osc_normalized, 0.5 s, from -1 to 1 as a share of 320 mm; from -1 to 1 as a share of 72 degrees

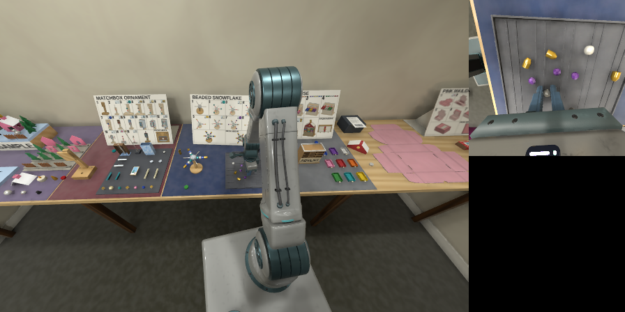R 471 -43 20, 1 0 -100, 100 -4 1, 14. Base. Camera 0 134 712, 65 -14 -75, -21 -98 0

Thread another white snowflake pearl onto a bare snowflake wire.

[0.051, 0.170, 0.198, 0.001, -0.001, -0.014, 0.79, 0.000, 0.000, 0.000]
